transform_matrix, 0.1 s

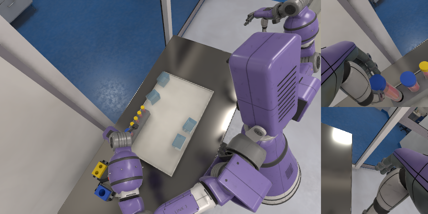R 323 -517 283, 0 0 -100, 96 -27 0, 96, tips 15 -12 123, 21 106 124, 4 106 125, -12 107 122. L 525 337 176, 0 0 -100, -99 -13 0, 28, tips 15 -24 124, 24 -67 125, 6 -67 125, -10 -42 57. Base. Camera 150 319 1030, 34 -25 -91, -76 -65 -11
right matrix: 0.265 0.964 0.003 0.323 0.964 -0.265 -0.004 -0.517 -0.003 0.004 -1.000 0.283; gripper: 0.096; thumb: 0.015 -0.012 0.123; index: 0.021 0.106 0.124; middle: 0.004 0.106 0.125; ring: -0.012 0.107 0.122
left matrix: 0.131 -0.991 0.000 0.525 -0.991 -0.131 0.000 0.337 0.000 0.000 -1.000 0.176; gripper: 0.028; thumb: 0.015 -0.024 0.124; index: 0.024 -0.067 0.125; middle: 0.006 -0.067 0.125; ring: -0.010 -0.042 0.057
base: 0.000 0.000 0.000

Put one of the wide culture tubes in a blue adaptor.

right matrix: 0.265 0.964 0.003 0.323 0.964 -0.265 -0.004 -0.517 -0.004 0.004 -1.000 0.283; ring: -0.013 0.107 0.122
left matrix: 0.140 -0.990 0.000 0.515 -0.990 -0.140 0.000 0.349 0.000 0.000 -1.000 0.236; gripper: 0.013; thumb: 0.016 -0.040 0.120; index: 0.023 -0.059 0.123; middle: 0.006 -0.060 0.123; ring: -0.010 -0.042 0.056
